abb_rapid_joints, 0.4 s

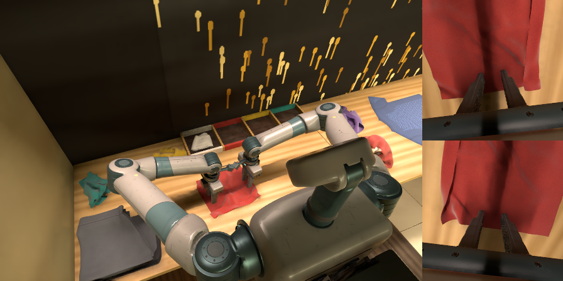R joints 79 29 -105 114 72 -76 -7, 496 -101 13, 0 -1 -100, 100 9 0, 36. L joints 82 28 -109 116 72 -73 7, 481 92 13, 0 0 -100, -100 -8 0, 36. Torso joints 735. Base. Camera -118 326 1097, 63 -25 -73, -37 -93 -1
T_ROB_R: MoveAbsJ [78.8,29.3,-104.8,113.9,72.1,-76.3,-6.9], vmax, fine, tool0;
T_ROB_R: g_MoveTo 35.8;
T_ROB_L: MoveAbsJ [81.7,27.7,-109.2,116.0,72.4,-73.0,7.1], vmax, fine, tool0;
T_ROB_L: g_MoveTo 35.8;
Set_torso [734.6];
Set_base [0.0,0.0,0.0];

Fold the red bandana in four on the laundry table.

T_ROB_R: MoveAbsJ [78.4,29.2,-104.9,113.4,71.8,-76.0,-7.3], vmax, fine, tool0;
T_ROB_L: MoveAbsJ [81.3,27.6,-109.3,115.5,72.2,-72.8,6.8], vmax, fine, tool0;
T_ROB_L: g_MoveTo 35.9;
Set_base [0.0,-0.1,0.0];
